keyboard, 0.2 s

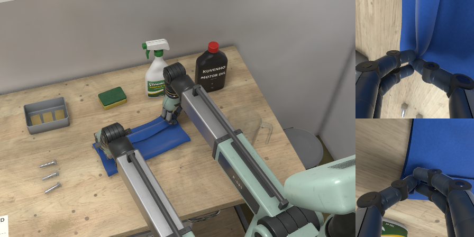R 13 1387 1116, 0 100 5, -70 4 -72, 0, tips 0 -6 143, 12 6 145, -12 7 146. L -227 1384 985, -24 86 44, 42 50 -76, 0, tips 0 6 141, 12 -7 144, -12 -8 144. Camera 2333, 2 78 63, 100 -2 0

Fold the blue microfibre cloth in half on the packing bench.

R> a1 f3 w1 thumb 0 -9 6 index 0 7 4 middle 0 7 4 L> a2 f4 w2
